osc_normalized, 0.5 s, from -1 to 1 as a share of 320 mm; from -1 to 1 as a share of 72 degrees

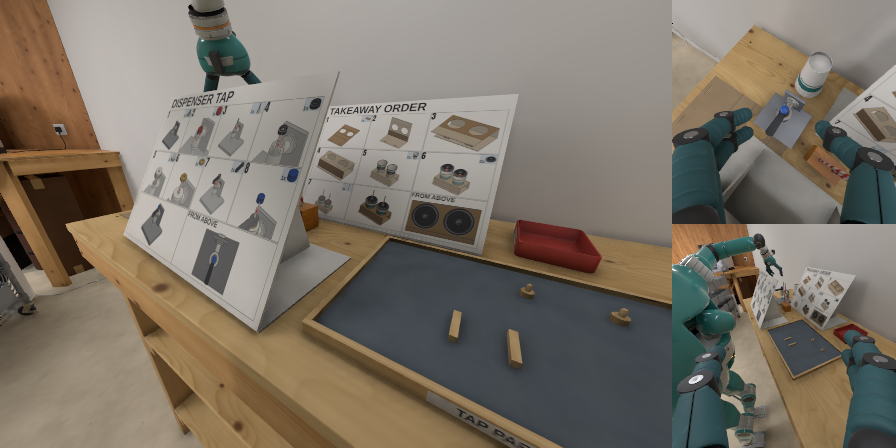R 334 -250 1170, 11 95 -29, 99 -13 -3, 126, tips 0 -75 146, 12 74 147, -12 74 147. L 397 627 1096, 38 42 -82, 74 -68 -1, 69, tips 0 44 146, 12 -43 147, -12 -43 147. Base. Head 48 22. Camera 169 69 1061, 62 69 -37, 74 -67 0

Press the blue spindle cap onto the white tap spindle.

[0.000, 0.000, 0.000, 0.000, 0.000, 0.000, -1.00, 0.000, 0.000, 0.000, 0.000, 0.000, 0.000, 0.000, 0.000, 0.000, -0.002, -0.003, 0.000, 0.000, -0.001, 0.004, -0.10, 0.000, 0.000, 0.000, 0.000, 0.000, 0.000, 0.000, 0.000, 0.000, 0.000, 0.000, 0.000, 0.000, 0.000]
